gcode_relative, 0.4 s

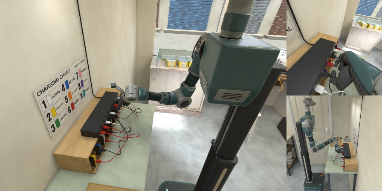R 515 -181 138, 47 5 -88, -1 -100 -6, 4, tips 17 33 106, 18 61 108, 6 43 75, -10 40 66, -22 39 60. Base. Camera 286 589 731, 8 -84 -54, -99 -12 3

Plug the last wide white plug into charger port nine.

G91 G1 X1.2 Y19.1 Z-13.1 A0.0 B0.0 C0.0 S3.2
M100 (base) -0.5 -0.1 0.0
